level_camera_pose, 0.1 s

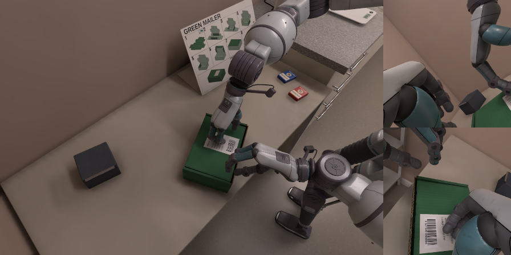R 133 722 505, 19 98 9, -74 20 -64, 46, tips 22 25 153, 30 91 155, 6 92 155. L 136 670 340, -72 69 1, 67 70 -24, 19, tips 22 -38 153, 30 -77 154, 6 -77 155. Base. Camera 1628, 0 81 59, 100 0 0
R533681376519598509426520436046t500500500i500500500m500500500 L534668335428569501567570476019t500500500i500500500m500500500 B500500500

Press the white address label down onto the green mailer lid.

R537682375520598509426521436047
